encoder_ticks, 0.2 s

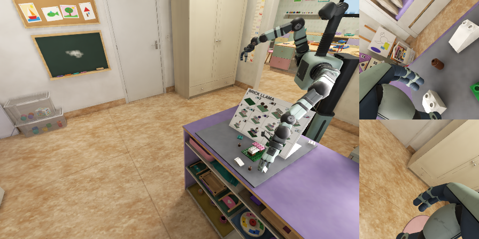R joints 157 -13 -9 103 19 -35 46, 523 -302 333, 0 0 -100, 50 -87 0, 47, tips 13 9 104, 20 69 105, 5 69 105, -8 34 55. L joints 102 64 19 48 22 -7 -24, 438 729 40, 0 0 -100, -52 -86 0, 48, tips 13 -12 104, 20 -73 105, 5 -72 105, -8 -34 55. Torso joints 748. Base. Camera 702 1430 752, 22 -81 -55, -97 -24 -3
3837,1896,1941,3215,2263,1653,2567,47,13,9,104,20,69,105,5,69,105,-8,34,55,3205,2779,2269,2592,2297,1967,1775,48,13,-12,104,20,-73,105,5,-72,105,-8,-34,55,748,0,0,2048

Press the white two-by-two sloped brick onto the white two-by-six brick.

3837,1896,1941,3215,2263,1653,2567,47,13,9,104,20,69,105,5,69,105,-8,34,55,3175,2773,2277,2581,2282,1966,1789,49,13,-9,104,20,-70,105,5,-70,105,-8,-33,56,748,0,0,2048
